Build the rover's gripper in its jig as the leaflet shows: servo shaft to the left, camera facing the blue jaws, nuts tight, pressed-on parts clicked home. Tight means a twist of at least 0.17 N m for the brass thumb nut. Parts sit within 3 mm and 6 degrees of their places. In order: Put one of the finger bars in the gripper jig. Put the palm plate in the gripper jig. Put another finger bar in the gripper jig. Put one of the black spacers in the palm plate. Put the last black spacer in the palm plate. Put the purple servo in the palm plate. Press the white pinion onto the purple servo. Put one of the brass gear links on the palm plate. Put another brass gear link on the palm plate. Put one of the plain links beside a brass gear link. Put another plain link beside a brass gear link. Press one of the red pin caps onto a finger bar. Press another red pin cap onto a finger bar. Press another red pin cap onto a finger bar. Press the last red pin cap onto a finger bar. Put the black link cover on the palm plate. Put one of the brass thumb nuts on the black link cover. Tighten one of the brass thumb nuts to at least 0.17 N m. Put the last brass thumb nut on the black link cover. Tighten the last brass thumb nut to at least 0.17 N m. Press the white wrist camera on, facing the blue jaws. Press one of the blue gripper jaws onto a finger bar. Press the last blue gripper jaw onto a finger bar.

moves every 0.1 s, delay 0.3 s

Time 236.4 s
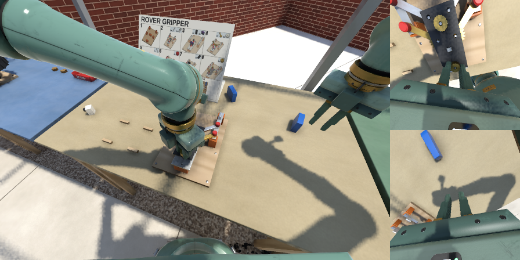C552 R584573311500600500566500425019e632525257 L492589299499600500557501418020e425508298

L502499498500556500500
L502499498500556499500
L502499498499555499500
L502499498500556499500
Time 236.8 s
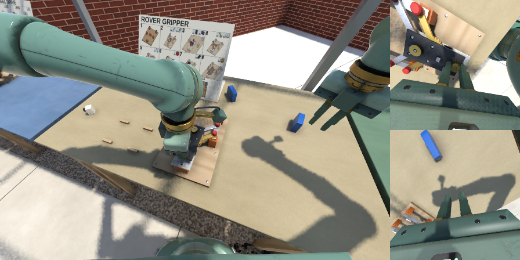C552 R584573311500600500566500425019e633525257 L492589299499600500478500403020e422518300

L501499498500556499500
L501499498500556499500
L501499498500555500500
L501499498500555500500
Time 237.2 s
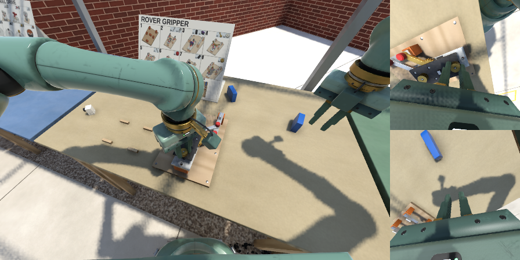C552 R584573311500600500566500425019e632525257 L493589300499600500412500452020e421527302

L500499497500556500500
L500499497500556500500
L500499497499556500500
L500499498499556500500
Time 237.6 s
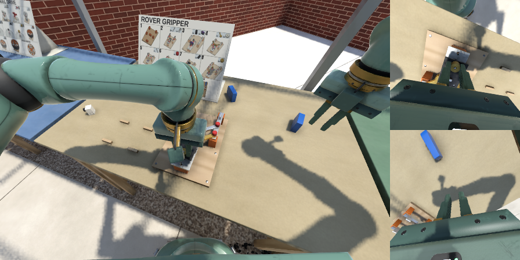C552 R584573311500600500566500425019e632525257 L493589300500600500406500534020e420537303

L501499498500556500500
L501500498500555500500e505524498
L500500498500547500500
L500500498500536500500
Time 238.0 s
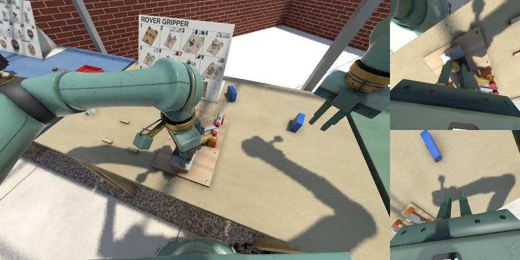C552 R584573311500600500566500425019e632525257 L493589299500600500462500592022e421545302

L500500499499521500500
L500500499499508500500
hold
hold
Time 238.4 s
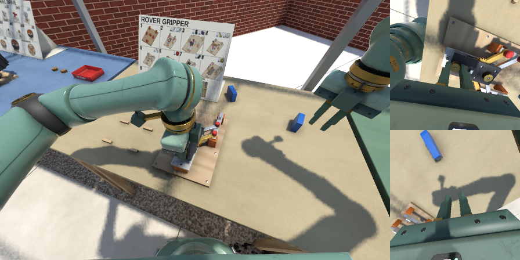C552 R584573311500600500566500425019e632525257 L493589299500600500533499594021e423554301

L500500499500500500514
L500500499500500500508
hold
hold
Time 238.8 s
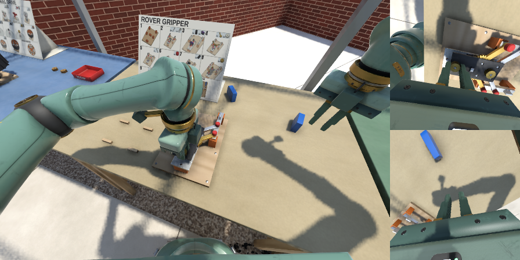C552 R584573311500600500566500425019e632525257 L493589299500600500536500593021e423554301

hold
hold
L500487499
L497476501500498500500
L486478507500486500500
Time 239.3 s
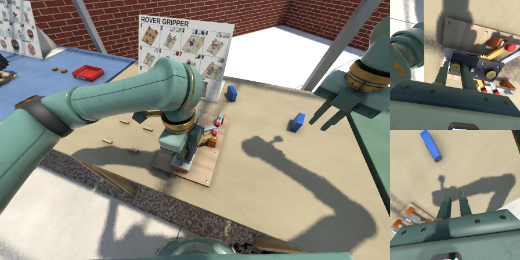C552 R584573311500600500566500425019e632525257 L493589299500600500536500593029e423554301

L475486515500473500505
L467494519500466500500
L464500521500463500500e467494488
L464503520500461500500
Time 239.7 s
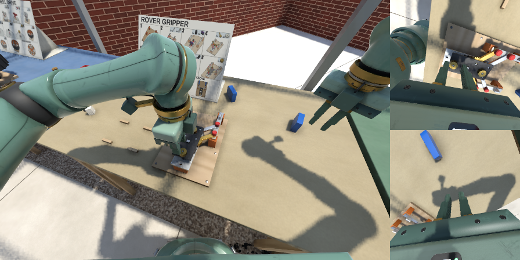C552 R584573311500600500566500425019e632525257 L489581301500600500522500598029e420546302

L465503519500461500500
L466503519500463501500
L465504520500463501500
L465505520500462500500
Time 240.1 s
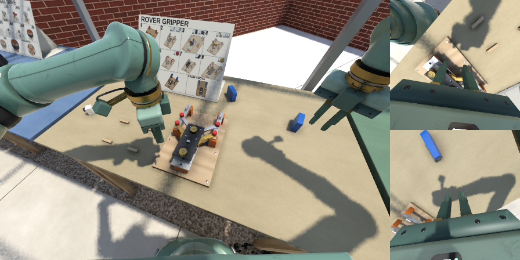C552 R584573311500600500566500425019e632525257 L474581310501600500465500594034e406542297

L464505520500462500504
L464504520501462501500
L463505520500462501500
L464505521500462500500
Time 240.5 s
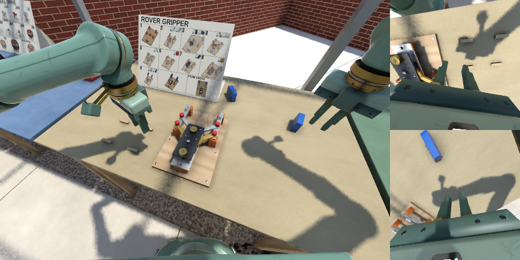C552 R584573311500600500566500425019e632525257 L458583320501600500420501560034e394540290

L464506522500462500500
L465505522501462501500
L465505521501462501500
L464504520501462500500
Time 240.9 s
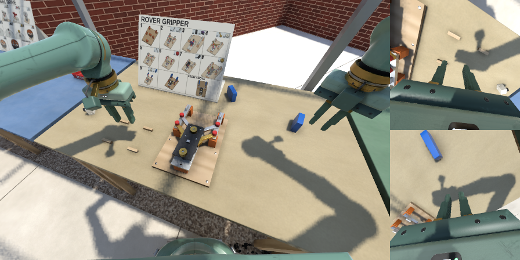C552 R584573311500600500566500425019e632525257 L442586329501600499400501505038e387538284

L463504520500462500505
L464504520500462500500
L465504519500463501500
L464504519501462501500
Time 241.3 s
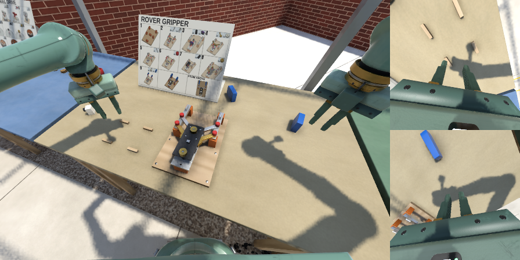C552 R584573311500600500566500425019e632525257 L427588339500600500414500449038e383538281

L464504520501462501500
L465504521500463501500
L466504521500463500500
L467505519501464500500
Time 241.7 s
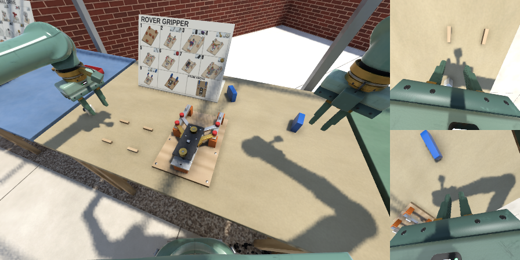C552 R584573311500600500566500425019e632525257 L411590348500600500456500410043e383537280

L469507517501466501500
L478509513501476501500
L487511509501486501500
L495508504500494501500
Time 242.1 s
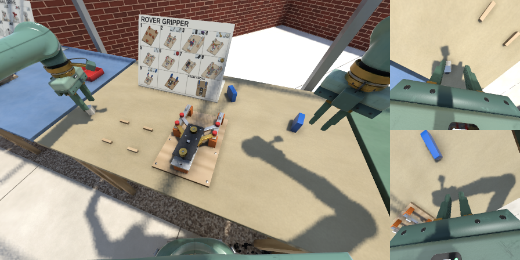C552 R584573311500600500566500425019e632525257 L396593356501600499511499401043e386537284

hold
hold
hold
L500508500501500500500
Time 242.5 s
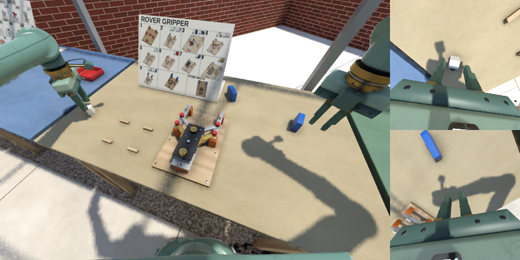C552 R584573311500600500566500425019e632525257 L391596360500600499531499405043e390539287

L499516500
L499518500500499500500
L500515500
L500508500
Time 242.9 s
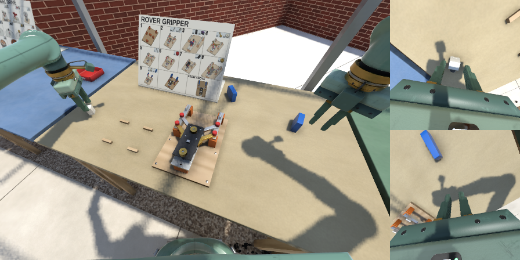C552 R584573311500600500566500425019e632525257 L390599360500600500530500405043e390540287

hold
L500499500
L500499500501500499470
hold
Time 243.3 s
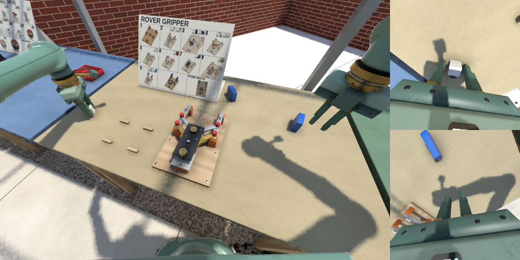C552 R584573311500600500566500425019e632525257 L390604360500600500531500405043e391543288

L500499499500500500500
hold
L501498500
L501490500
L500482499
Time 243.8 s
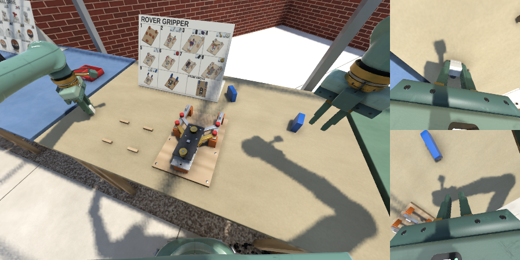C552 R584573311500600500566500425019e633525257 L390604360500600500531500405025e391543287

L500481498
L500485498
L500492499
hold
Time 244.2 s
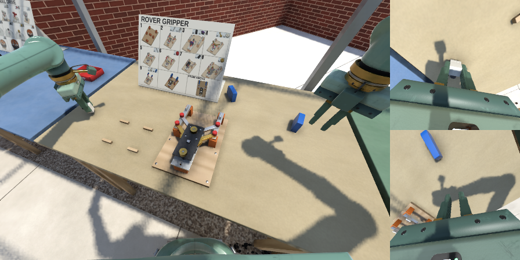C552 R584573311500600500566500425019e632525257 L390600360500600500531500405025e390541287

hold
hold
L512493494500507500500e495493495
L525488488500515500500
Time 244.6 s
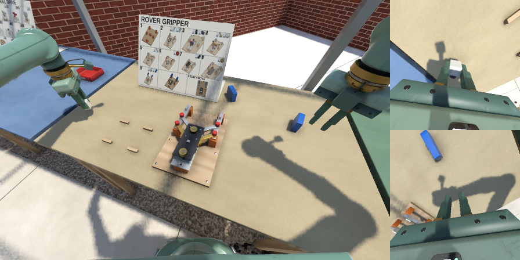C552 R584573311500600500566500425019e632525257 L390597360500600500531500405025e390540287

L534487483500521500500
L539491481499524499500
L543492481499526499500
L544492480500526500500
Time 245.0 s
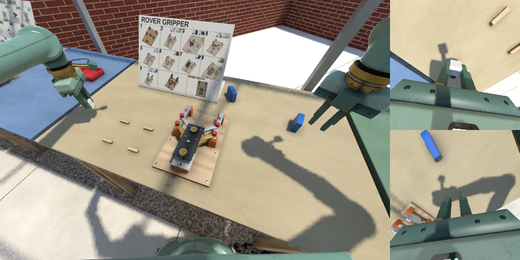C552 R584573311500600500566500425019e632525258 L400593356500600501512501401025e386537284

L544492480500527500500
L543492480499527499500
L543492480499526499500
L543491478499526499500
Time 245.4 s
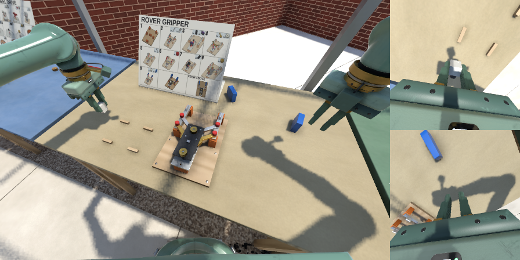C552 R584573311500600500566500425019e632525257 L416591348499600501478501402025e385537282

L543491477500527500500
L544492478500526500500
L545493480499526500500
L544493480499526500500e517494514
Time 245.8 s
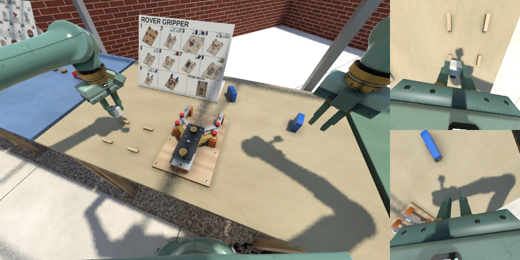C552 R584573311500600500566500425019e632525257 L434587339500600500442500419025e386536284

L543493479500526499500
L542493479500526499500
L542493479499526499500
L542493480499526500500
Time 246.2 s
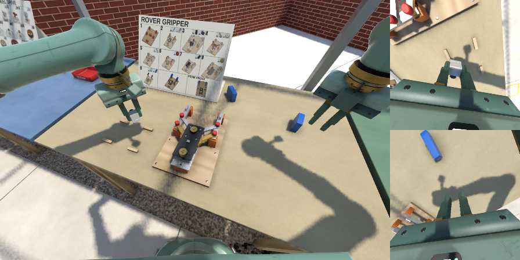C552 R584573311500600500566500425019e632525257 L453584330500600500415500447025e392534289

L542492480500526500500
L542492479500525499500
L541493479500525499500
L540494480500525500500
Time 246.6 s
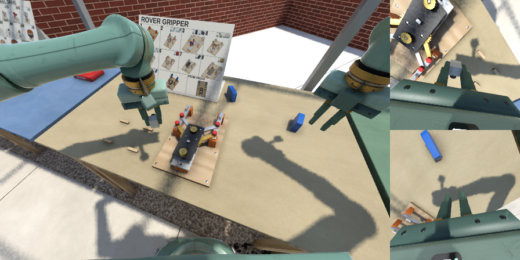C552 R584573311500600500566500425019e632525257 L472581321500600499401499485025e403533295

L537497482500523500500
L530501485500518499500
L518509491500510499500
L506514497
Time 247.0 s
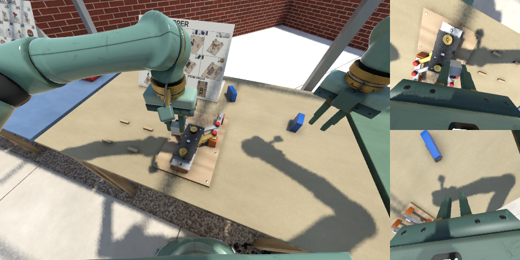C552 R584573311500600500566500425019e632525257 L490579312499600500403500523025e417532301

L501510499
L499503499500500500500
hold
hold
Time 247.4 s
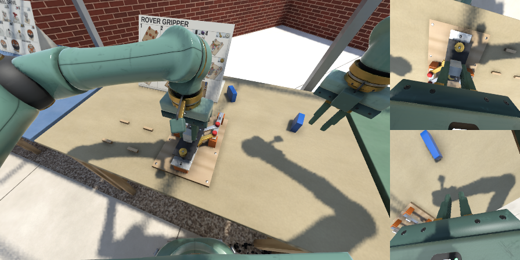C552 R584573311500600500566500425019e632525257 L496583309500600499406500535025e425535303

hold
hold
L500500500
hold
L500500500
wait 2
L499500499500501500500
L499502499
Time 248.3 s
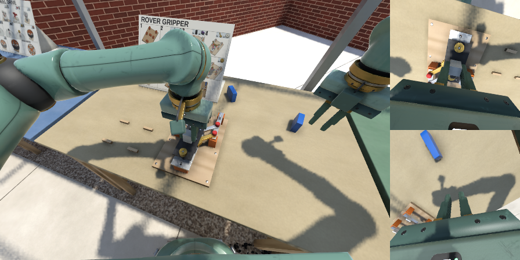C552 R584573311500600500566500425019e632525257 L496583309500600499406500535025e424536304

L499503499
L499504500
L499506500
L499507499
hold
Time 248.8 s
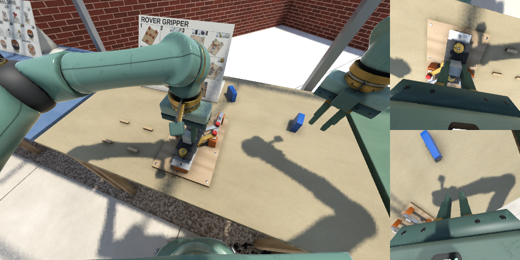C552 R584573311500600500566500425019e632525257 L496584309500600499407500536025e424537303

hold
hold
L499503500
L499505500
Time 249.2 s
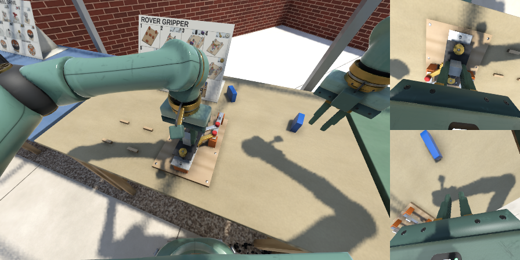C552 R584573311500600500566500425019e632525257 L496586309500600499407500536025e424539303

L499506500
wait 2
L498502501
L498499501
L498498501
hold
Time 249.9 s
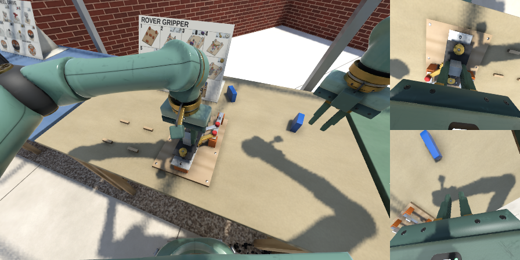C552 R584573311500600500566500425019e632525258 L496587309500600500407500536025e424539304

hold
L499498500500501501514
L499498500500501501508
hold
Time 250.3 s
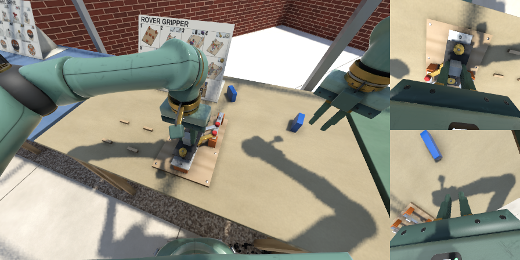C552 R584573311500600500566500425019e632525257 L496586309501600499407501536025e423539303

hold
hold
hold
R493501511499510501505 L500492500
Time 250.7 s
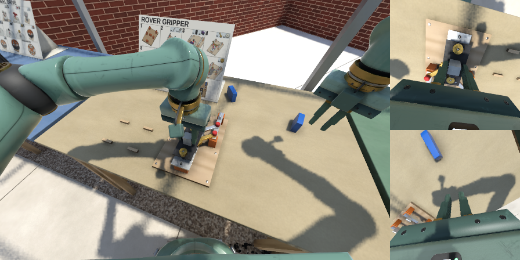C552 R584573311500600500566500425019e632525257 L496586309500600499407500536033e424539303

R485504523498521503504 L500483500
R480505532498527504500 L500476500
R478505536498531504500 L497472500
R477507538499533505500 L481476499
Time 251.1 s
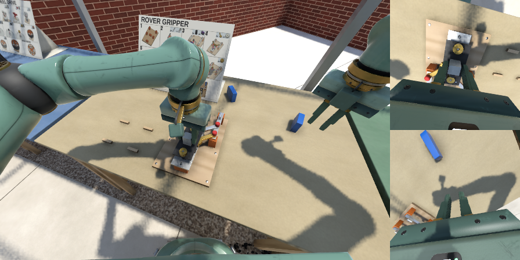C552 R583573313499600499561500421024e631525260 L496585309500600499407500537033e424538304

R477509538500533505504 L463483498e466493490
R476508539501533505500 L452490498
R476507540501533506503 L447495498
R477507540502533506500 L445497497500500500500
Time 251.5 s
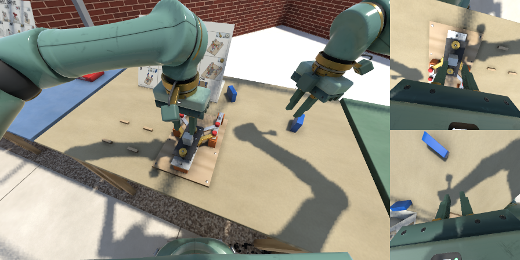C552 R574576328492600498521499402023e623525273 L492574309500600499407500537033e421529302

R478507540503532505500 L446499497
R478507541504533505500 L447501497
R479508541504533504504 L451502498
R479508541504533504500 L463504498500500501500
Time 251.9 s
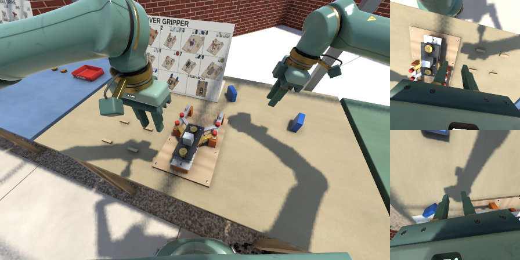C552 R564579345485599503472499404029e615528284 L471571309501600500407501537033e400529294

R479508541505533504500 L475506498
R480507541506533503500 L488504499
R481506541506533503504 L496501500
R482508540506532502500
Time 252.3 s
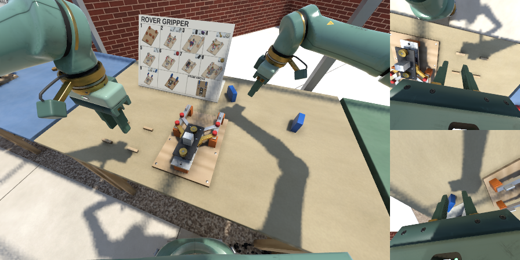C552 R555583363483597515430499428033e604533294 L451572308501600500407501536033e385532282

R484509535506528501500
R488512525504521500500
R493512514503512500500
R498507506502505500500
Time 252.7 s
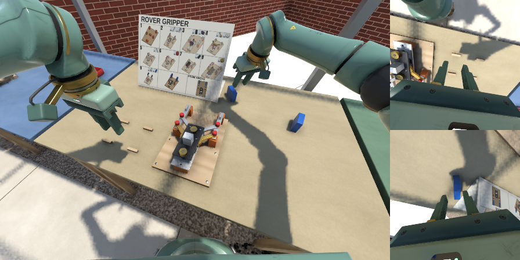C552 R547587381490595529405500469037e588536302 L447573308500600500407500537033e382533280

hold
hold
R500499500501500500500
hold
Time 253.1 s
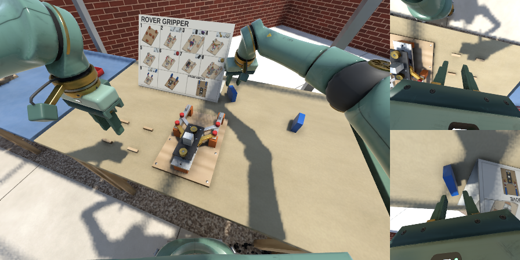C552 R543592388496594533401500490037e577539305 L447573308500600500407500536033e382533280

hold
R501500492500498500500
R502501486500496500500
R503500486500496500500
